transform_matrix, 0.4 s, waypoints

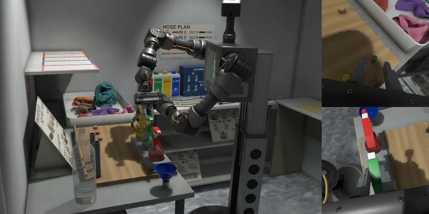R 461 193 218, -13 48 -87, 97 26 0, 21. L 524 -198 81, 60 -38 -70, -54 -84 0, 35. Base. Camera 511 1618 695, -7 -96 -29, -100 7 2
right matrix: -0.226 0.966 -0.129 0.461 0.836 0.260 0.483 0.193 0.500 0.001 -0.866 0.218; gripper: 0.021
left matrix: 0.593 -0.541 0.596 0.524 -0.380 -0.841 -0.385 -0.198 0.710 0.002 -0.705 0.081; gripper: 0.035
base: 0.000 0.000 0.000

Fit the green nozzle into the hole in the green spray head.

right matrix: -0.223 0.967 -0.127 0.461 0.837 0.256 0.483 0.194 0.499 0.002 -0.866 0.218; gripper: 0.000
left matrix: 0.593 -0.541 0.596 0.526 -0.380 -0.841 -0.385 -0.199 0.709 0.002 -0.705 0.078; gripper: 0.038
